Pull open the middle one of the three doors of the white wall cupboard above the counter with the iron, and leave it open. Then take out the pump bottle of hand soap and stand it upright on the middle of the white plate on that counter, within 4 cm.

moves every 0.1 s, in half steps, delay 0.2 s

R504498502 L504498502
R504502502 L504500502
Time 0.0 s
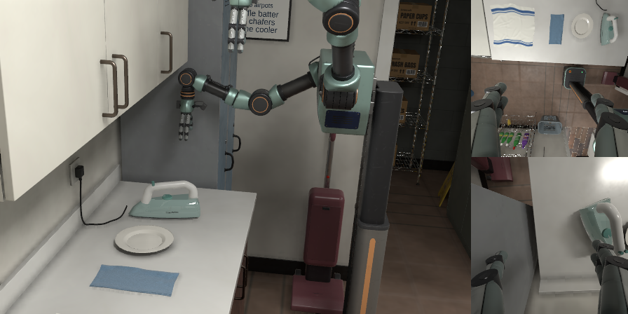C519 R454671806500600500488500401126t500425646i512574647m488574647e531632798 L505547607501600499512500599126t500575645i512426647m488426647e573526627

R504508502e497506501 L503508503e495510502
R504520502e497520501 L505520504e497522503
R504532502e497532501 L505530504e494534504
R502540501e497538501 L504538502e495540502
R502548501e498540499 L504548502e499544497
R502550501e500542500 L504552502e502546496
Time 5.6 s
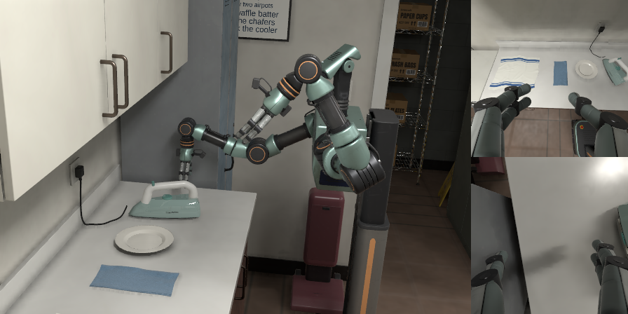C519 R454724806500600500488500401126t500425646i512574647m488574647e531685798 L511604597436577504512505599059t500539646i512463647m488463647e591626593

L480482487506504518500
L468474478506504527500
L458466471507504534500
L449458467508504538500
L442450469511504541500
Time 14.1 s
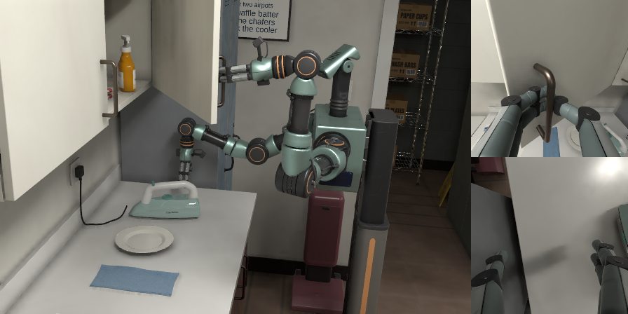C519 R454724807500600500488500401126t500425646i512574647m488574647e531685797 L492568607403518516516500599000t500505642i512495644m488495644e549636600

L544496488499504497500t500508501i500491501
L547496477499508497500
L541498459500510500500t500499500
L525500437501512503500t500499500
L505502417500514504500
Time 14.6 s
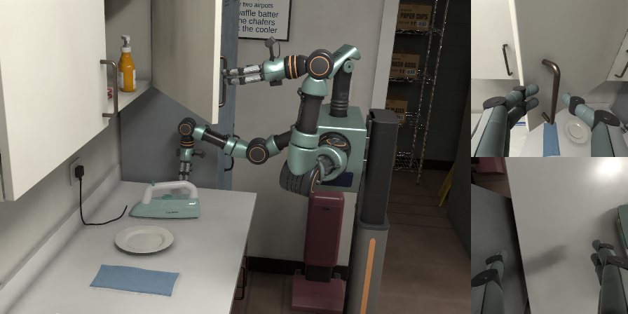C519 R454724807500600500488500401126t500425646i512574647m488574647e531685798 L502567602404520520520500598035t500527645i512475646m488475647e554634598

L482504414501514507500
L465504420503512508500
L448504432504510511500
L436504446503508512500
L426504460504506511500
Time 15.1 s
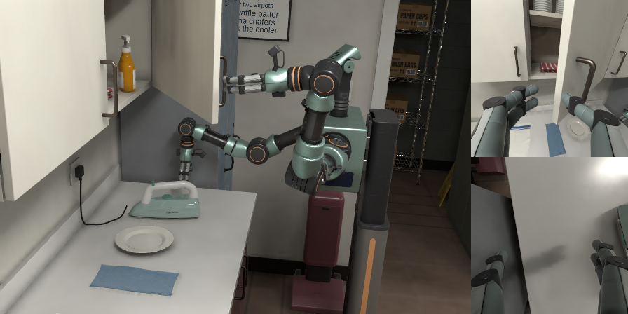C519 R454723806500600500488500401126t500425646i512574647m488574647e531685798 L499568581406514532533499595034t500526645i512475646m488475647e553630600

L418504474502506510500
L412504493502506510500
L412502508505508509500
L426500531503514508500
L445500557502518505500
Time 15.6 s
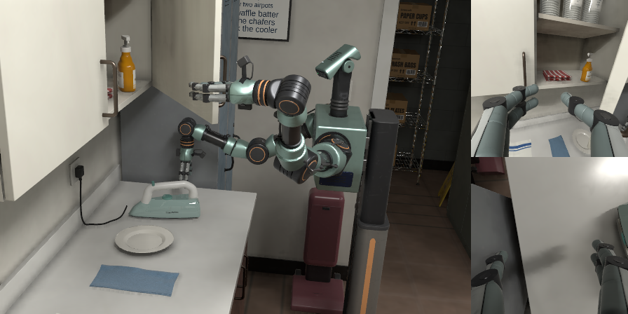C519 R454724806500600500488500401126t500425646i512574647m488574647e531685798 L477570574409504540540500592034t500526645i512475646m488475647e546623605

L474500576501520503500
L501498583500522500500
L527496583498522499500
L546494581497522497500
L557496581497520497500
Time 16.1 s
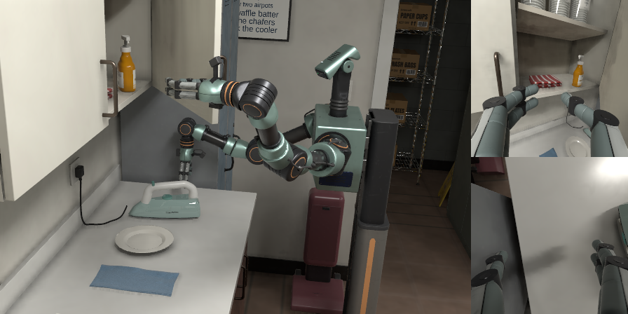C519 R454724807500600500488500401126t500425646i512574647m488574647e531685798 L468571590417501556556500583034t500526645i512475646m488475647e541628607

L558498579497518497500
L556498578497518497500
L552494577497516497500
L552494581497514497500
L549496584496512498500
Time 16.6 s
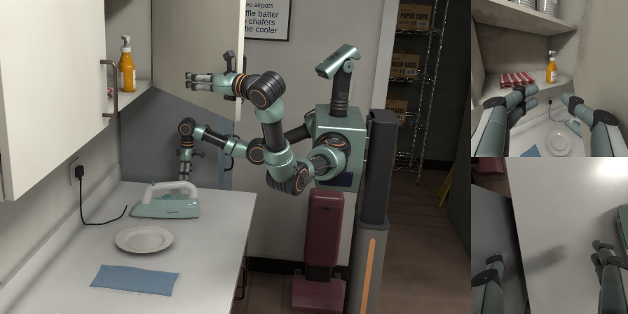C519 R454723806500600500488500401126t500425646i512574647m488574647e531685798 L481571610427505568568500573034t500526645i512475646m488475647e544637603

L547496588498512499500
L546496587499510497500
L544494586499508497500
L538494584498506499500
L537496586
